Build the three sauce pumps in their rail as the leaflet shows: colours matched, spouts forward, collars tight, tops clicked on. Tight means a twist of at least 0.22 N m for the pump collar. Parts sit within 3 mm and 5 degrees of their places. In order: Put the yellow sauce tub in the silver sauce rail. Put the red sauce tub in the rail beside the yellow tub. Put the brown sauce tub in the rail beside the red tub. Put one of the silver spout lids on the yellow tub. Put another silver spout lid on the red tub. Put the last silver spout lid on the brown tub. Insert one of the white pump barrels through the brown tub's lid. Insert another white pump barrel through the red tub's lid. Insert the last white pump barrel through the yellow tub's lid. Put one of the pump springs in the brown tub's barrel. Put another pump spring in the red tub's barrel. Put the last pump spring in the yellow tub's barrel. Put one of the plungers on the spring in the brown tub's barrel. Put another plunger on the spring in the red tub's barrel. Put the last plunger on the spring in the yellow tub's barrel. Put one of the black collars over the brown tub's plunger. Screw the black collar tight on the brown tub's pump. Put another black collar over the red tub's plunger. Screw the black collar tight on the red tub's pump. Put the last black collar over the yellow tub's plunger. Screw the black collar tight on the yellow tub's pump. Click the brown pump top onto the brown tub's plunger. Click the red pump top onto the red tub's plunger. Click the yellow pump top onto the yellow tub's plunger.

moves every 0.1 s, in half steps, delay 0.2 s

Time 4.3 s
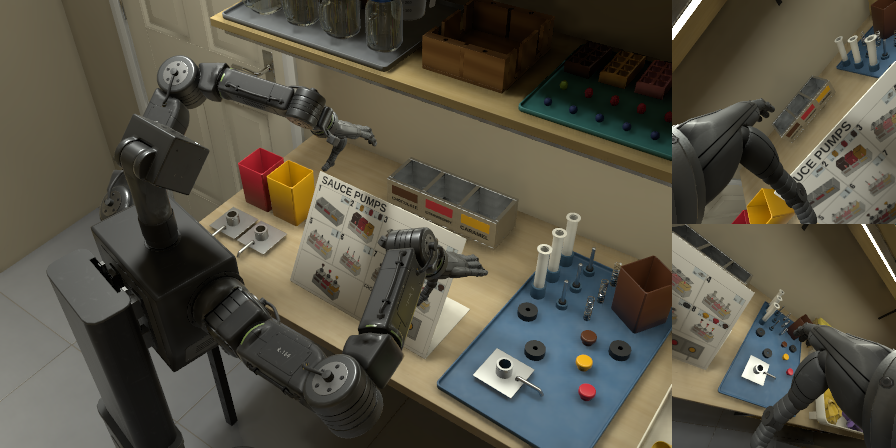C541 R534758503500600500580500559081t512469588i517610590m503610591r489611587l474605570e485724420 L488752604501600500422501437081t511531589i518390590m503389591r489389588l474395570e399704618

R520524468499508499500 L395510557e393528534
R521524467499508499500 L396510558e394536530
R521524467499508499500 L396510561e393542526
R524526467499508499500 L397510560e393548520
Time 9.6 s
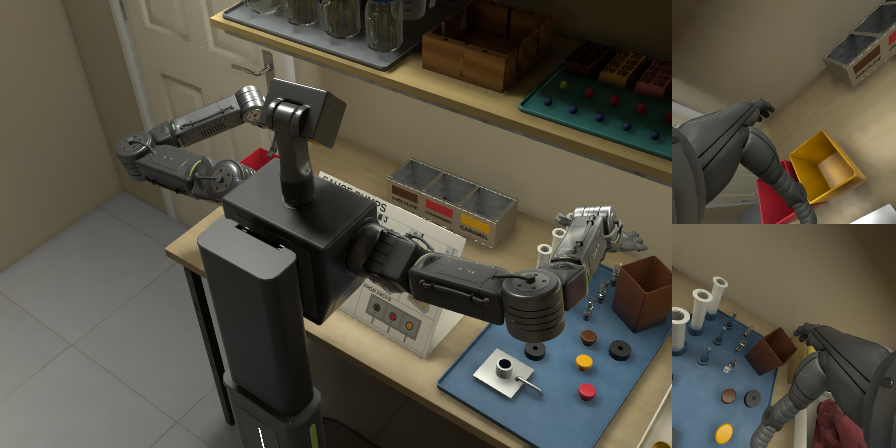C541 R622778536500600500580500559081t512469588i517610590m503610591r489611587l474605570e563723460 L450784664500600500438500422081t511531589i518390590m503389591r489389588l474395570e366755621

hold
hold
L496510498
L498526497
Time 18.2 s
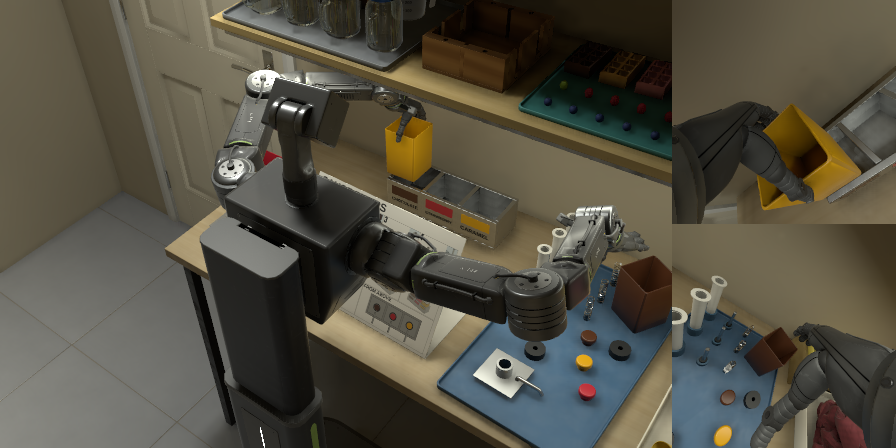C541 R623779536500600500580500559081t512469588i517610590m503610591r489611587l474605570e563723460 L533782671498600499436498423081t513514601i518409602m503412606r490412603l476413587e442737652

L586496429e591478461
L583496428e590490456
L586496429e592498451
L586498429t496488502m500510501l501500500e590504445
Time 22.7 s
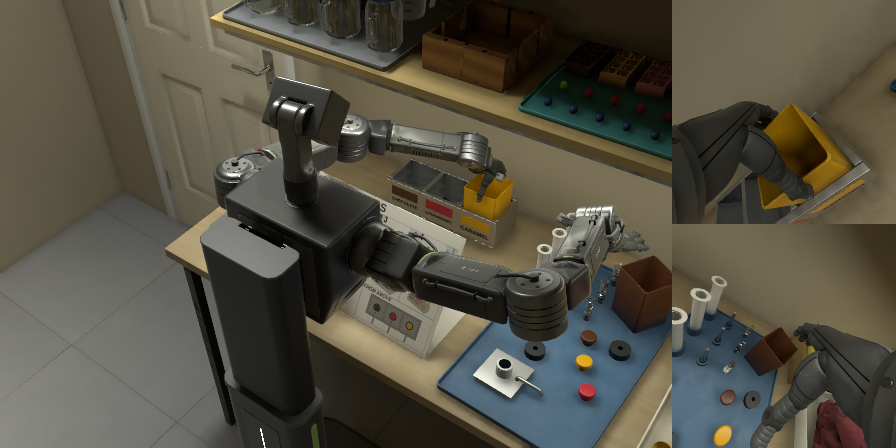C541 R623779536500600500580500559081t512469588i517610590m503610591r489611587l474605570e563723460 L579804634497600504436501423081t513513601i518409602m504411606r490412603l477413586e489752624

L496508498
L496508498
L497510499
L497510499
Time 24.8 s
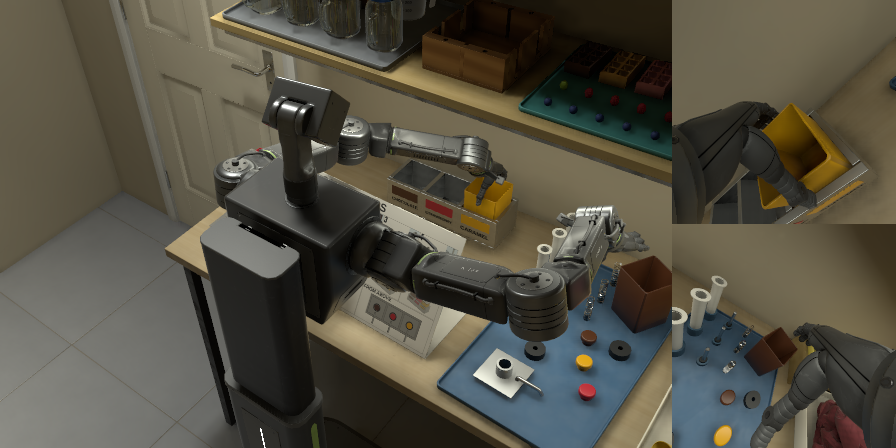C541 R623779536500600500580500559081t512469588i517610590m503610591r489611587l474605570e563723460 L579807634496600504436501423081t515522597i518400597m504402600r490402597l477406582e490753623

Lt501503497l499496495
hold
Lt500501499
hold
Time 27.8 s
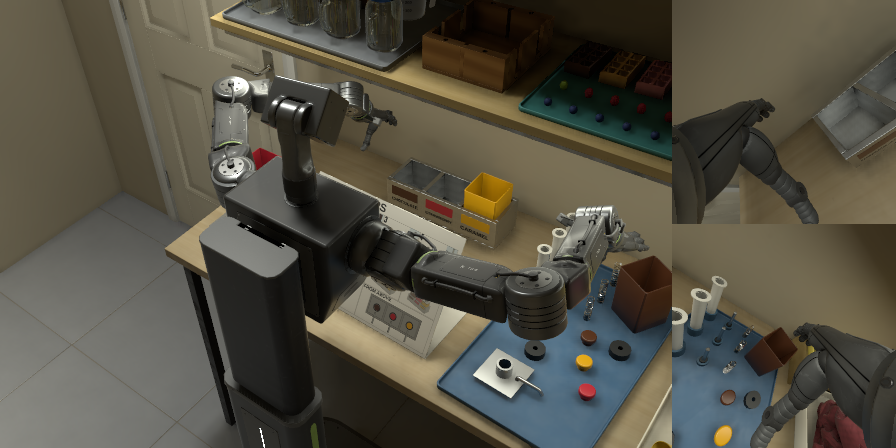C541 R623779536500600500580500559081t512469588i517610590m503610591r489611587l474605570e563723460 L508792678500600500438500422081t513531589i518390590m504389591r490389588l474396571e417740653

L385498517
L384498515
L382500516
L383502518
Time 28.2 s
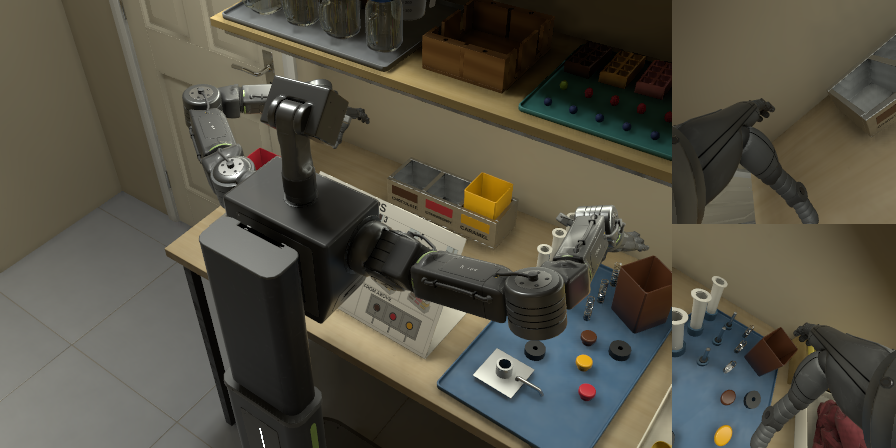C541 R623779536500600500580500559081t512469588i517610590m503610591r489611587l474605570e563723460 L489792682500600500438500421081t513531589i518390590m504389591r490389588l474396571e399742648

L383502518
L384502519
L384500519
L386500518
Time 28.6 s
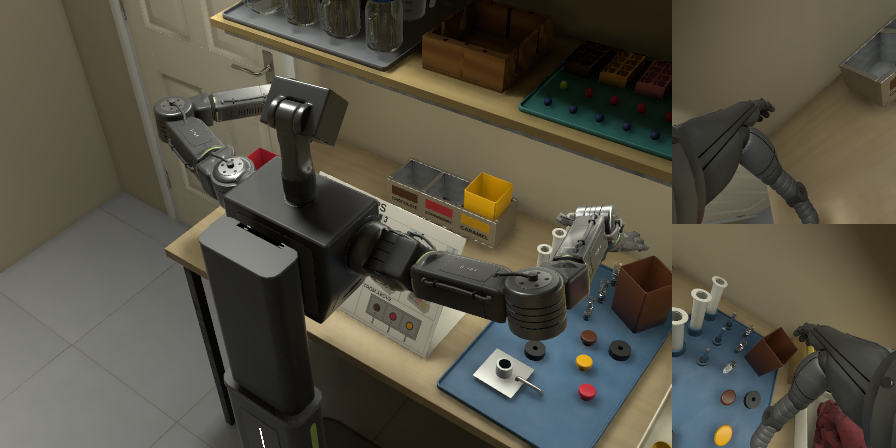C541 R623779536500600500580500559081t512469588i517610590m503610591r489611587l474605570e563723460 L469792685500600500438500421081t513531589i518390590m504389591r490389588l474396571e384744640

L388502515
L392510498e444516436
L397516482e444520428
L408520466e449522425
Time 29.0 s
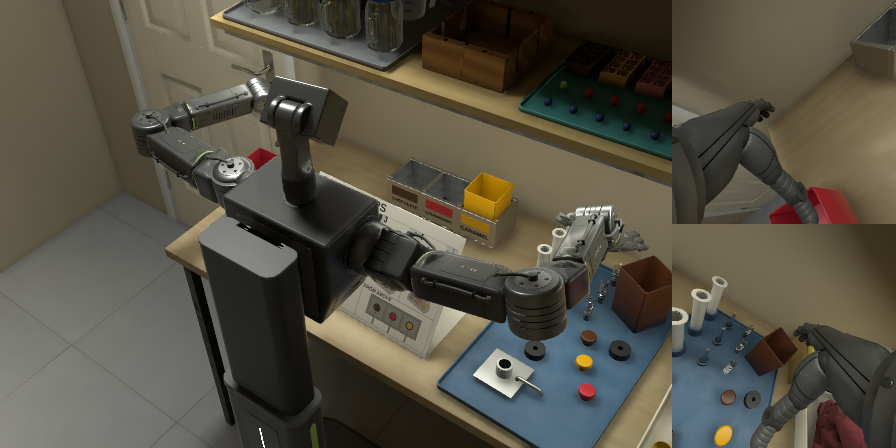C541 R623779536500600500580500559081t512469588i517610590m503610591r489611587l474605570e563723460 L450792689500600500438500422081t513531589i518390590m504389591r490389588l474396571e372746630

L420522459
L438520462
L453518472
L473508486
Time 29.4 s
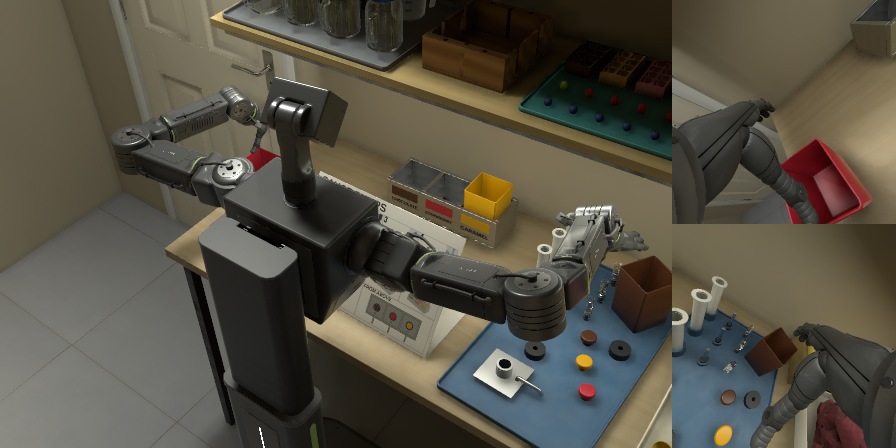C541 R623779536500600500580500559081t512469588i517610590m503610591r489611587l474605570e563723460 L434795685500600500438500421081t513531589i518390590m504389591r490389588l474396571e363749617

L487504494
hold
hold
hold
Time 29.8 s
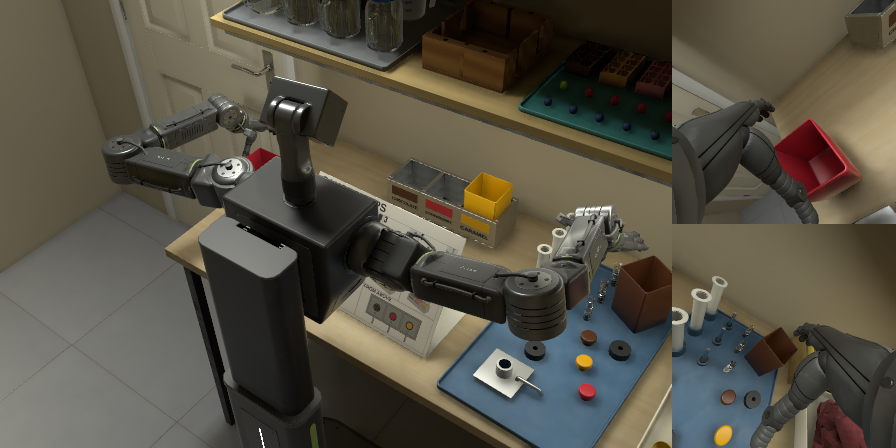C541 R623779536500600500580500559081t512469588i517610590m503610591r489611587l474605570e563723460 L428797681500600500438500421081t513531589i518390590m504389591r490389588l474396571e359750611

hold
hold
hold
L501498497
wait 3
L499508498
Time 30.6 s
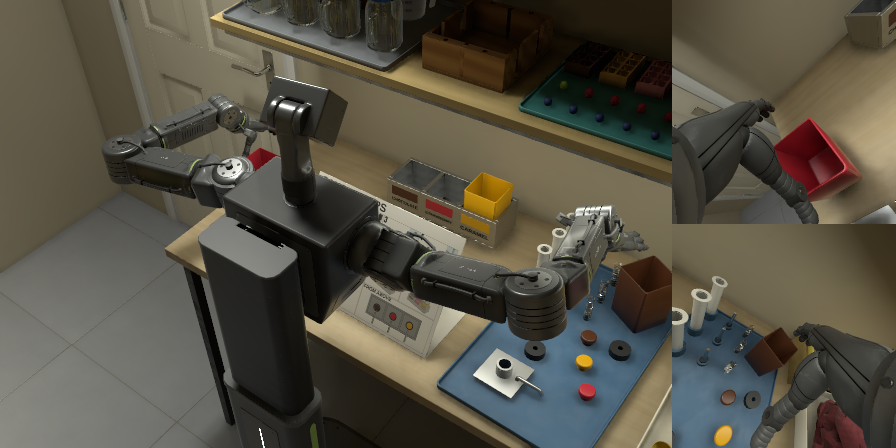C541 R623779536500600500580500559081t512469588i517610590m503610591r489611587l474605570e563723460 L428797681500600500438500421081t513531589i518390590m504389591r490389588l474396571e359750611

L497520499
L497534499
L497544499
L499548498
L499546498
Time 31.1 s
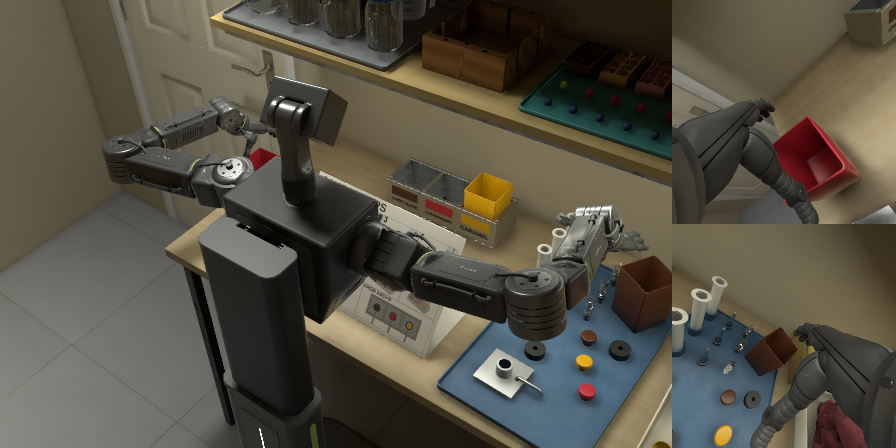C541 R623779536500600500580500559081t512469588i517610590m503610591r489611587l474605570e563723460 L428800681500600500438500421081t513531589i518390590m504389591r490389588l474396571e360750612

L499538498
L497528499
hold
L498506497
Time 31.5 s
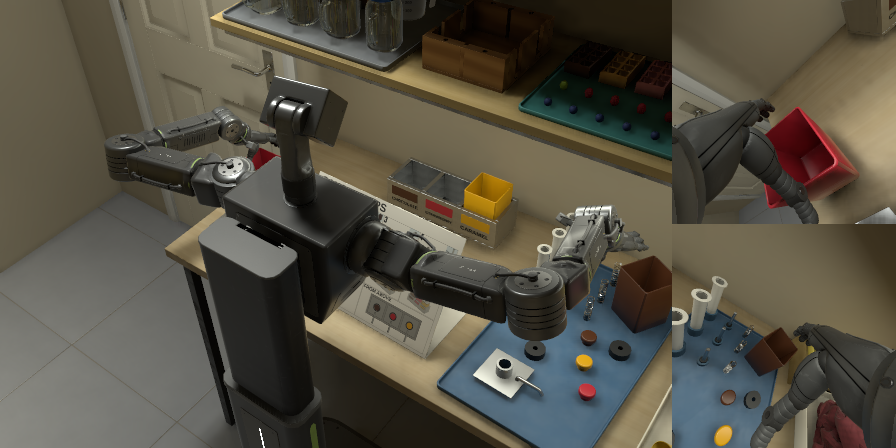C541 R623779536500600500580500559081t512469588i517610590m503610591r489611587l474605570e563723460 L428808681500600500438500421081t513531589i518390590m504389591r490389588l474396571e360749613

hold
hold
hold
Lt500498502i500503502m500503502r500503503l501503504
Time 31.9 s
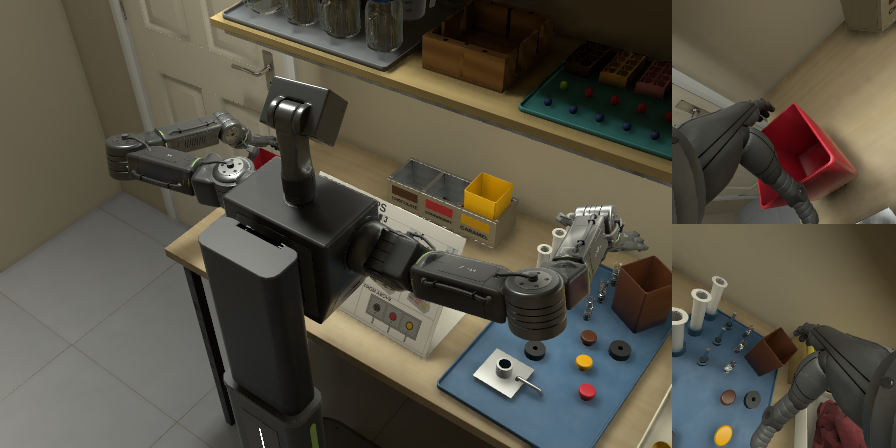C541 R623779536500600500580500559081t512469588i517610590m503610591r489611587l474605570e563723460 L428810681500600500438500421081t513531589i518390590m504389591r490389588l474396571e360749613

Lt500495504i500506504m500505504r500505504l502505505
Lt500496504m500505504r500506504l501505505
Lt500497503i500504503m500505504r500506504l501504504
Lt500498502i500503503m500505504r500505504
Lm500505504r500504503l500503503
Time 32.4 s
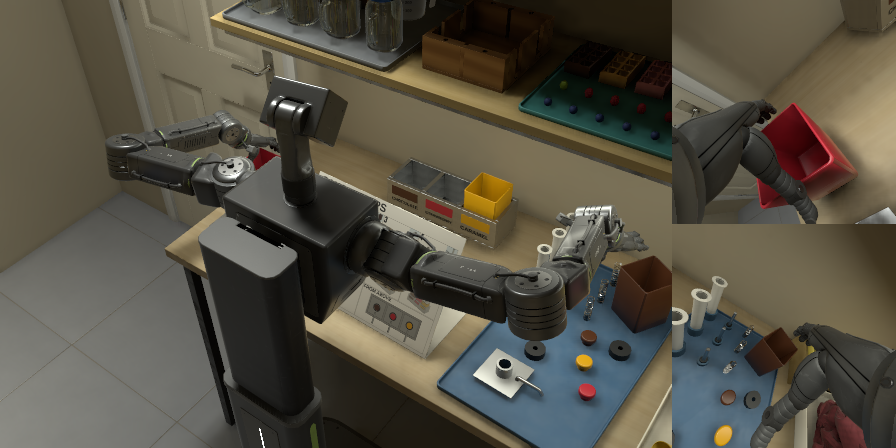C541 R623779536500600500580500559081t512469588i517610590m503610591r489611587l474605570e563723460 L428810681500600500438500421081t513528592i518395593m504394594r490394592l476400576e360749613

Lt500497502i500504503m500505504r500505503l500504504
Lt500496502i500505503m500505503r499505503l500504504
Lt500496503i500505503m500506503r499505503l500505504
Lt500496503i500504503m500506503r500504503
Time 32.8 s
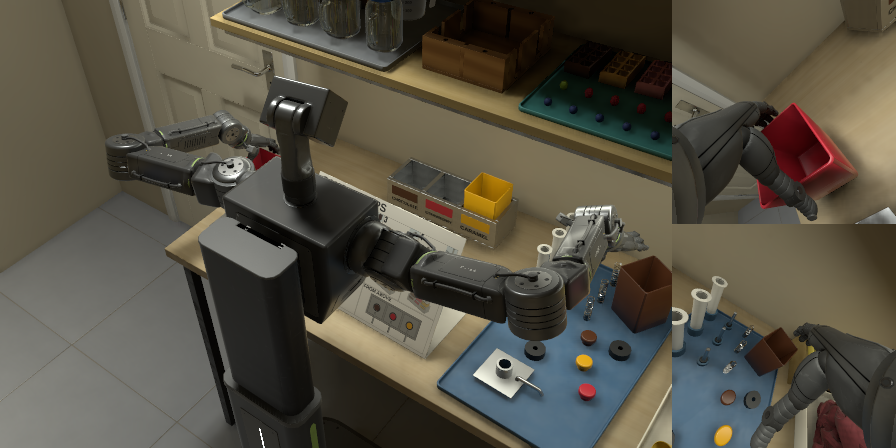C541 R623779536500600500580500559081t512469588i517610590m503610591r489611587l474605570e563723460 L428810681500600500438500421081t513525595i518398596m504400599r490400596l476404579e360749613

Lt500496503i500503503m500505503r500504503l500506504
Lt500496502i500504503m500504503r500504503l500506504
Lt500496502i500506504m500505502r500506502
Lt500495502i500508503m500505501r500506501l500499499
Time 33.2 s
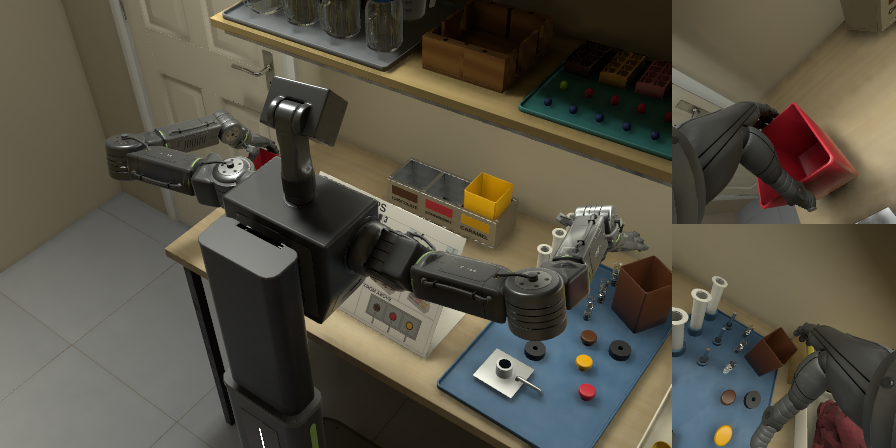C541 R623779536500600500580500559081t512469588i517610590m503610591r489611587l474605570e563723460 L428810681500600500438500421081t513520599i518403600m504407603r489405600l476409584e360749613

Lt500500499i500503501m500505500r500506501
Lm500505500r500506500
Lt499493503i500504502m500502501r500502501l500502501
Lt499482506i500508503m500503501r500502501
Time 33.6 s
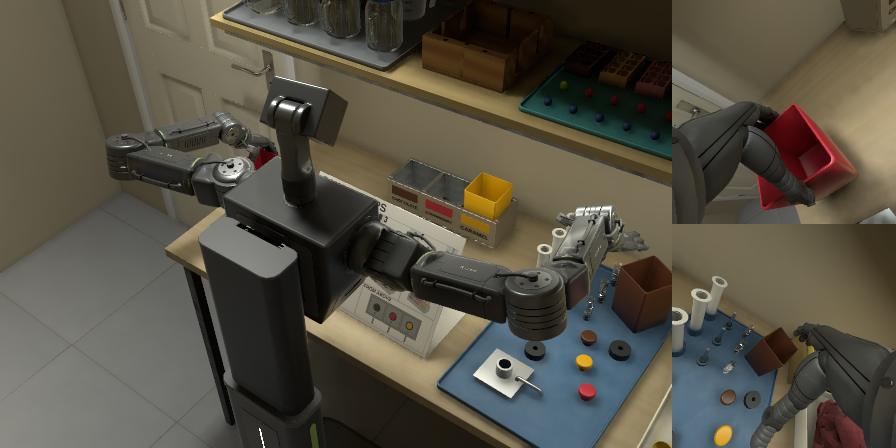C541 R623779536500600500580500559081t512469588i517610590m503610591r489611587l474605570e563723460 L428810681500600500438500421081t513517600i518407602m504411605r489412602l477412586e360749613

Lt499472507i499512504m500505501r500503501l500502501
Lt500471506i499514504m500506501r500503501l500502501
L498502501t499474505m500508501
L498494501t498475504i500516504
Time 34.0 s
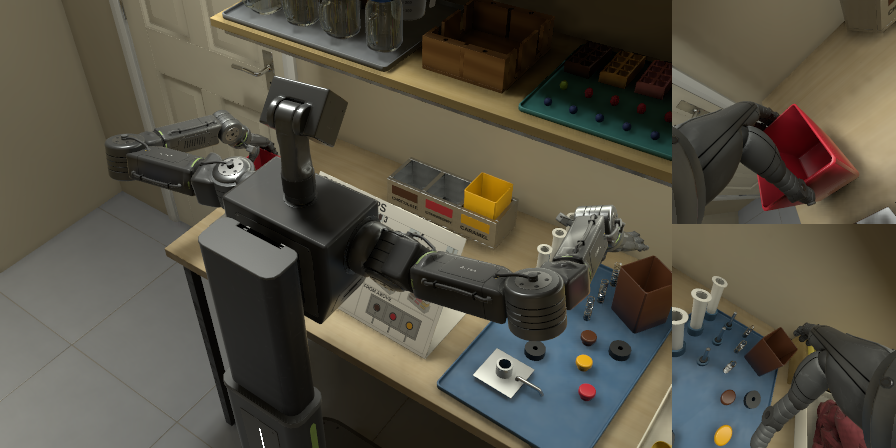C541 R623779536500600500580500559081t512469588i517610590m503610591r489611587l474605570e563723460 L428810681500600500438500421081t514516601i518408603m504412605r489412602l477414587e360749613

L500476500r501504501
L505454501t496476503
L515432503m500511501r501505501l499502501
L533430504t495479503i501517505m500512501r501506502l499500500
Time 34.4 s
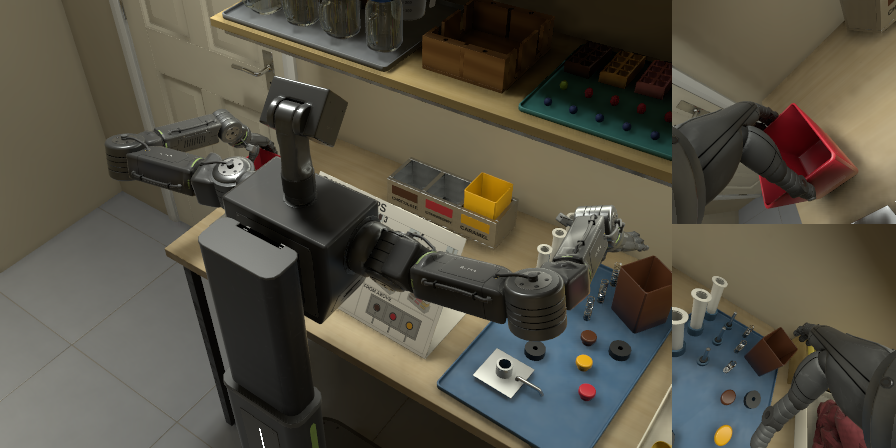C541 R623779536500600500580500559081t512469588i517610590m503610591r489611587l474605570e563723460 L428809681500600499438499421081t515513602i517407602m503410605r489411602l477415587e360749613

L558440508t494480502i501518505m500514501r501505501
L579454512
L592468515i501519505m500513501r500506502
L600474516
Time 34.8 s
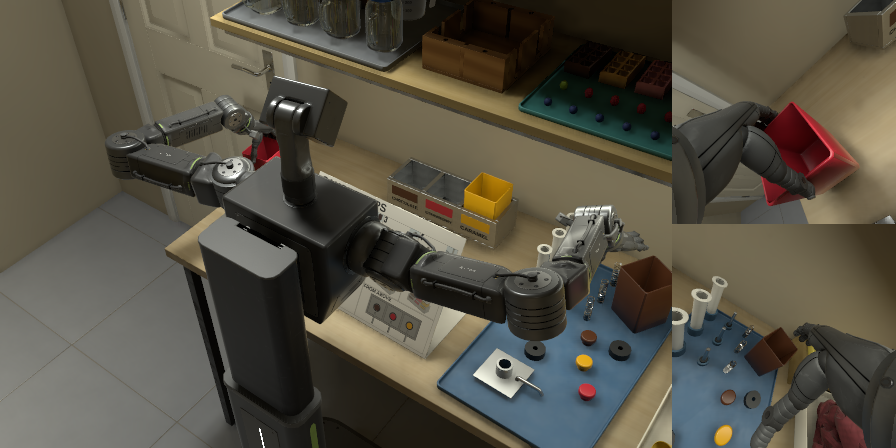C541 R622779536500600500580500559081t512469588i517610590m503610591r489611587l474605570e563723460 L433798682500600500438500421081t515513602i517406602m504409605r490409602l477416588e362748615

L600476513
L600474513t494480502i501517505r501508502
L599474514
L600476516
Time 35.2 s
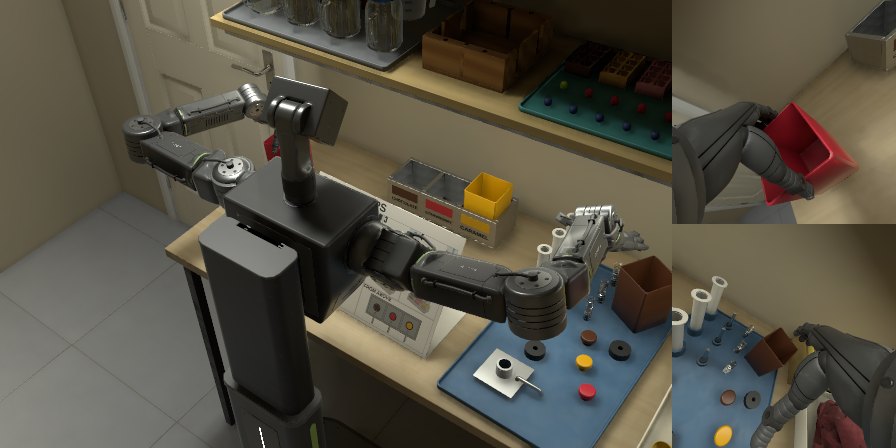C541 R623779537500600500580500559081t512469588i517610590m503610591r489611587l474605570e563723460 L449794685500600499438499421081t514512602i518407602m504409605r490409602l477415588e370746628

L601478518t495481502i500519505m500514501r500508502
L596480518e581480555
L590482515
L574482512
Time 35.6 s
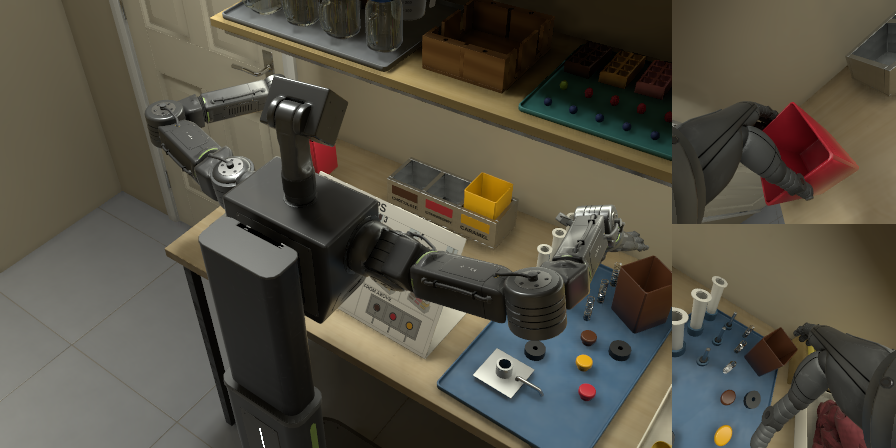C541 R623779536500600500580500559081t512469588i517610590m503610591r489611587l474605570e563723460 L466790688500600499438499421081t513512602i518406602m504409605r490409602l477415588e382744639

L558486508
L537490504
L519494501
hold
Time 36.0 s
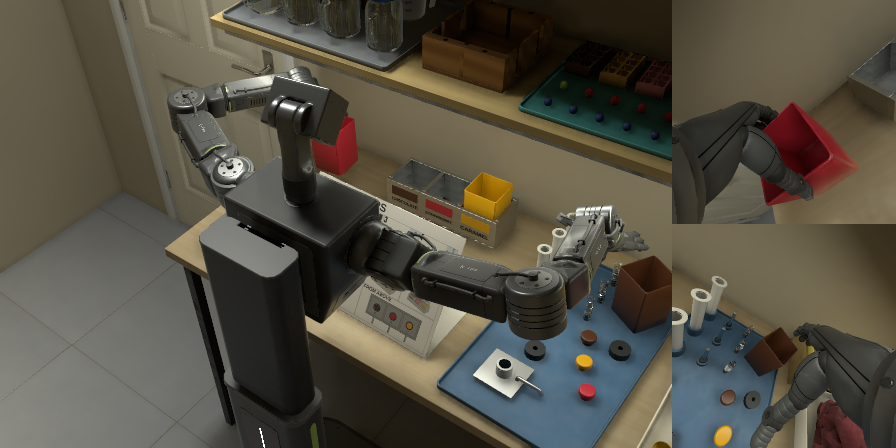C541 R623779536500600500580500559081t512469588i517610590m503610591r489611587l474605570e563723460 L480787691500600499438499421081t513512602i518407602m504409605r490409602l477415588e394741646

hold
hold
L514494496t495482502i501520505
L534488494499500503500
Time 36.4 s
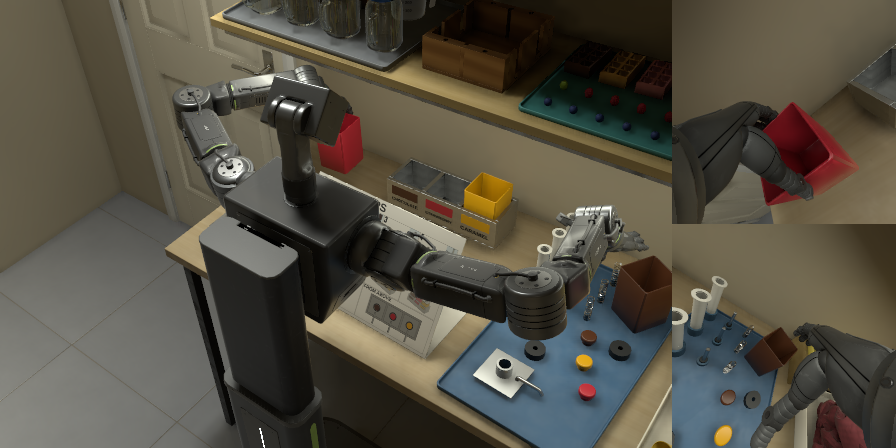C541 R623779536500600500580500559081t512469588i517610590m503610591r489611587l474605570e563723460 L482787691500600500438500421081t513512602i518407602m504409605r490409602l477415588e396741647

L560482488500502504500
L579476484500502507500
L593474480e590474524
L597472476501502506500t496483502l500499500
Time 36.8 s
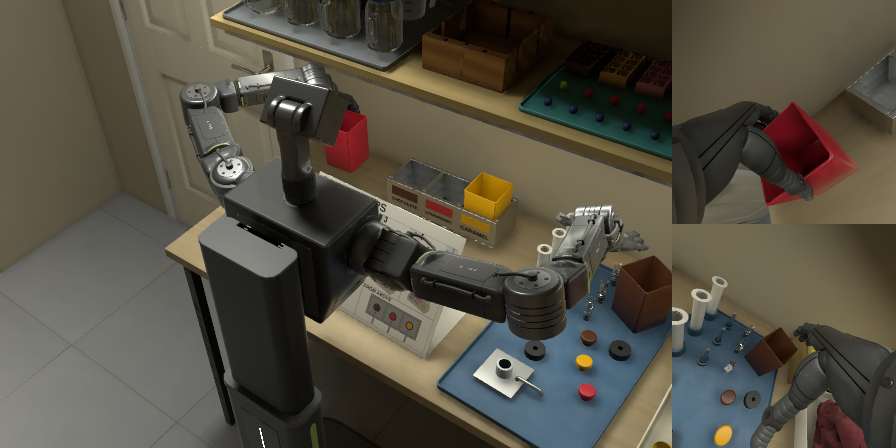C541 R623779536500600500580500559081t512469588i517610590m503610591r489611587l474605570e563723460 L489785690498600499438498422081t513513602i518407602m504409605r490409602l477415588e401740649

L596476467
L593480457
L590488447500500500500i500520505l500497498
L588494441500500500500
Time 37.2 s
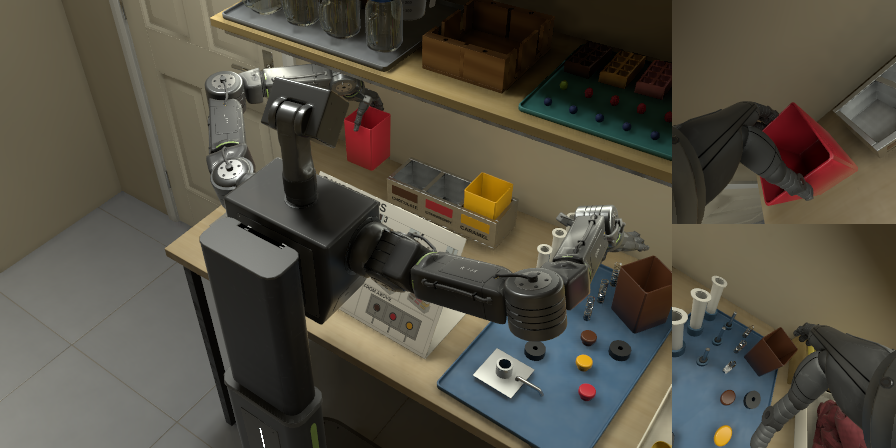C541 R623779536500600500580500559081t512469588i517610590m503610591r489611587l474605570e563723460 L505781686495600499437496422081t513512602i518407602m504409605r490409602l477414587e416736652

L586498438e585488499
L586500438t496484502l499499499e587488493
L585500439e587490491
L585500439e587492486
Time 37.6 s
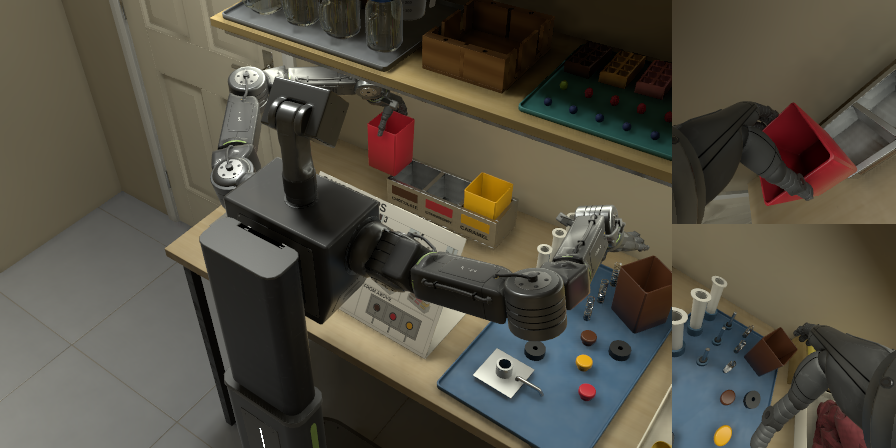C541 R623779536500600500580500559081t512469588i517610590m503610591r489611587l474605570e563723460 L521781676494600499437496422081t513512602i518407602m504409605r490409602l477412585e430734653

L585498439e589480478
L584498437e591478473
L585494439e590482468
L583492440e589492466
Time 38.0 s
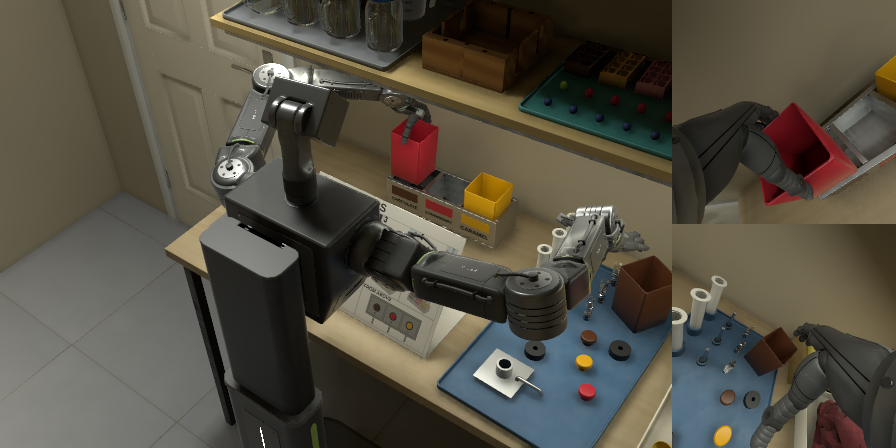C541 R623779536500600500580500559081t512469588i517610590m503610591r489611587l474605570e563723460 L536781666494600499437496422081t513513602i518407602m504409605r490409602l476411585e445732651

L576496444t497484502i500520505m499514501r500508502l500499500e583492463
L566498450e575484461
L550498459e559484466
L537496469i500521505l500502501
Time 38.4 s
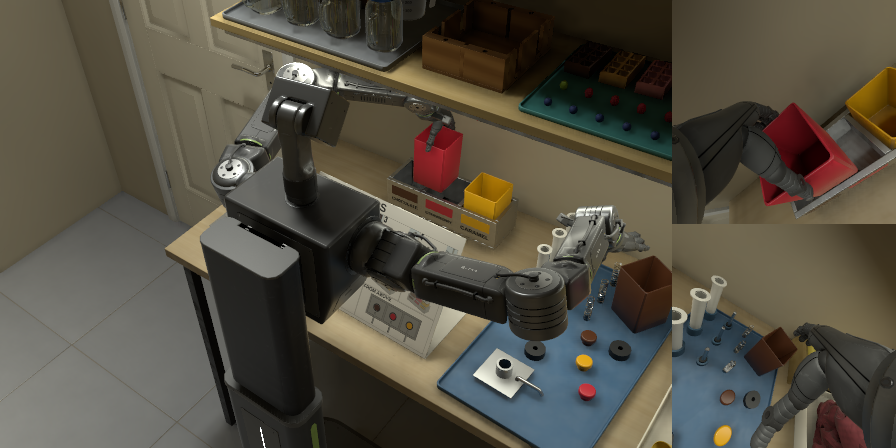C541 R623779536500600500580500559081t512469588i517610590m503610591r489611587l474605570e563723460 L550781656494600499437496422081t513512602i518407602m504409605r490409602l476410584e460729645

L519496482
hold
L499498498t498484502l500499499
hold
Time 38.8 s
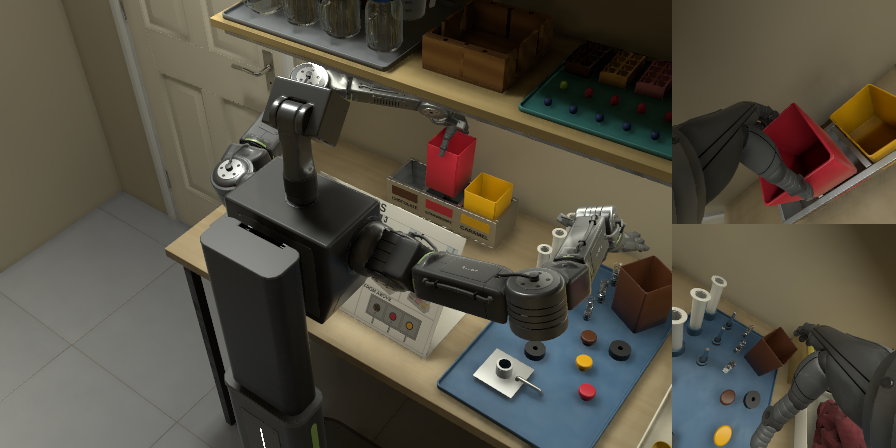C541 R623779536500600500580500559081t512469588i517610590m503610591r489611587l474605570e563723460 L556780651494600499437496422081t513512602i518408602m503409605r490409602l476412585e468727641

hold
hold
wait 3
L493496500
hold
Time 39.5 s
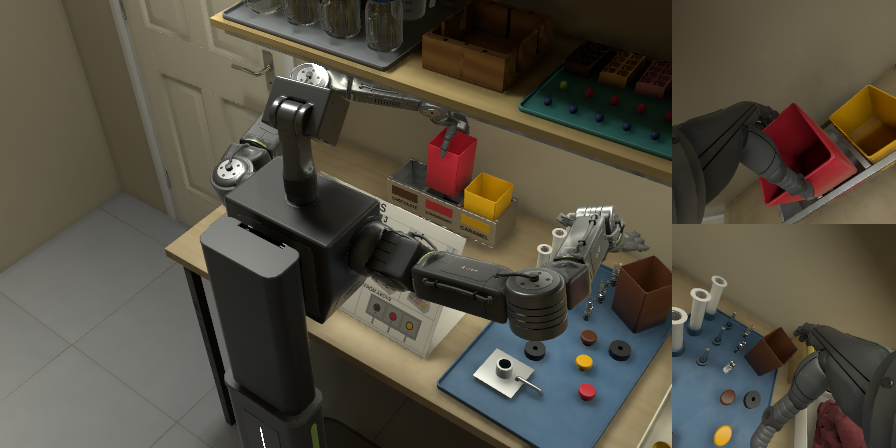C541 R623779536500600500580500559081t512469588i517610590m503610591r489611587l474605570e563723460 L557781651494600499437496422081t514513602i518408602m503410605r490410602l476411584e468728641

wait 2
L497498499
Lt496484502i499521505m501513501
L498500501499500498500
L498504501498500497500
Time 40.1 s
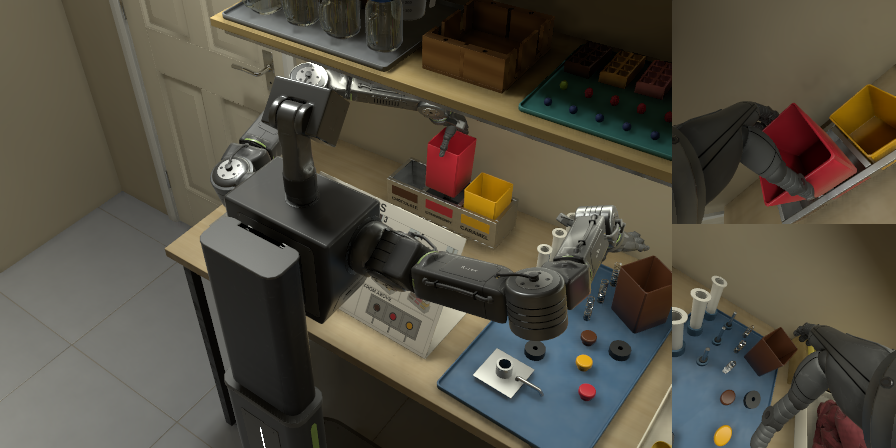C541 R623779536500600500580500559081t512469588i517610590m503610591r489611587l474605570e563723460 L556780651494600499437496422081t514513602i518408602m503410605r490410602l476411584e468727641

L498506501499500494500
L500508500499502494500
L499510498499502494500
L499514498
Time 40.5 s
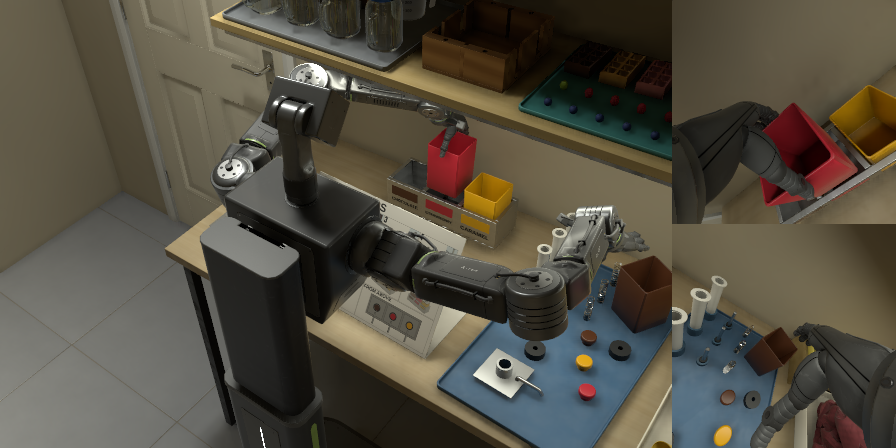C541 R623779536500600500580500559081t512469588i517610590m503610591r489611587l474605570e563723460 L557781652496600499437496422081t514513602i518408602m504410605r490410602l476411584e467728641

L497520499
L497528499
L497536499
L497542499
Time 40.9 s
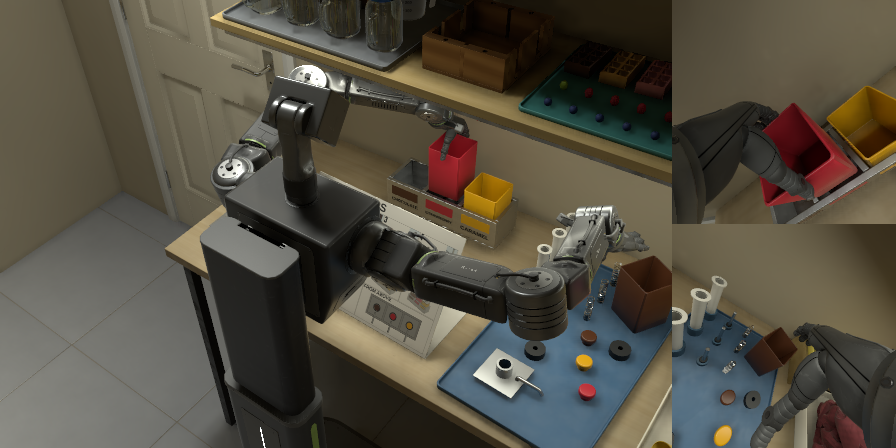C541 R623779536500600500580500559081t512469588i517610590m503610591r489611587l474605570e563723460 L557784652498600498436497423081t514513602i518408602m504410605r490410602l476411584e467730642

L497542499
L497542499e508520498
L496542498e508518498
L495542499e506520499
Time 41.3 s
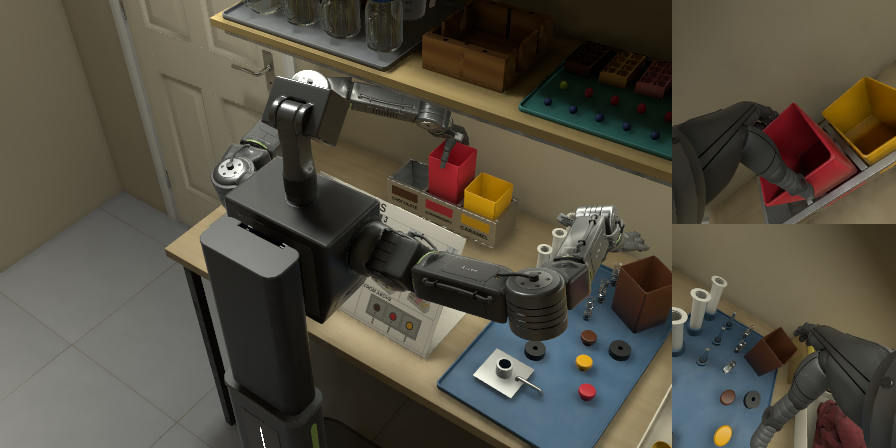C541 R623779536500600500580500559081t512469588i517610590m503610591r489611587l474605570e563723460 L557791652498600498436497423081t514513602i518408602m504410605r490410602l476411584e467733642

L496540500e506520499
L496538500
L497530499t495483502i500520505
L497522499
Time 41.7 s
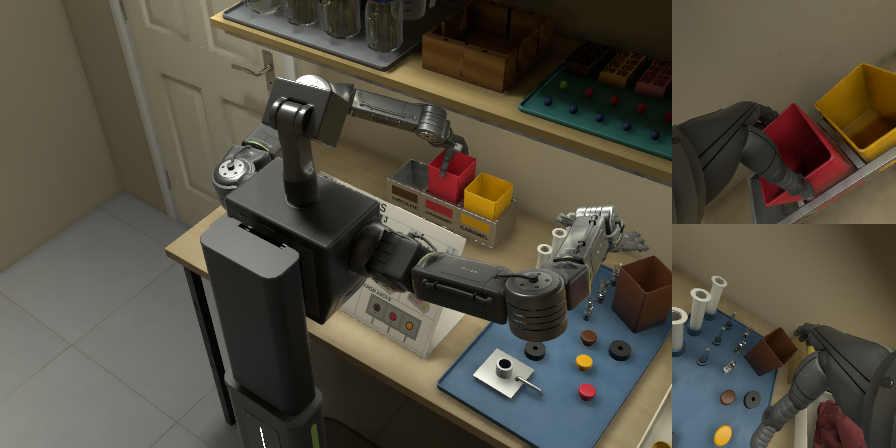C541 R623779536500600500580500559081t512469588i517610590m503610591r489611587l474605570e563723460 L557798651498600498436498423081t514513602i518408602m504410605r490410602l476411584e468737642

L497514499
hold
hold
hold
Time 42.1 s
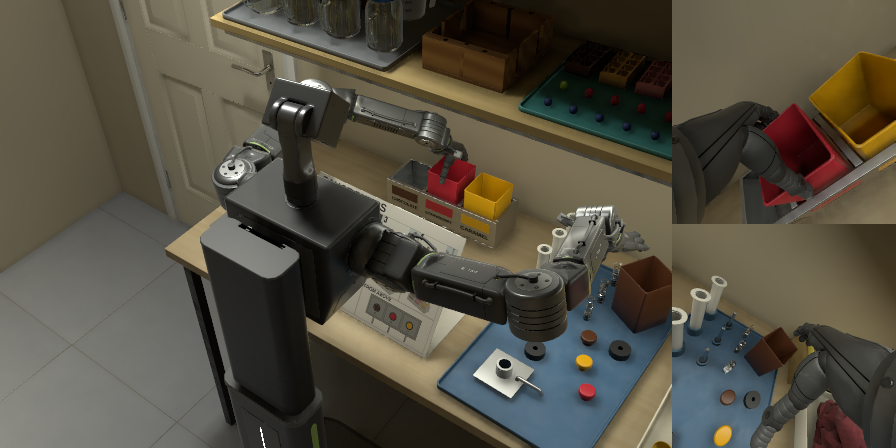C541 R623779536500600500580500559081t512469588i517610590m503610591r489611587l474605570e563723460 L557803652498600498436498423081t513513602i518408602m504410605r490410602l476411584e469739642

hold
L497500499
L497504499499498498500
L497506499498498497500
L496506498
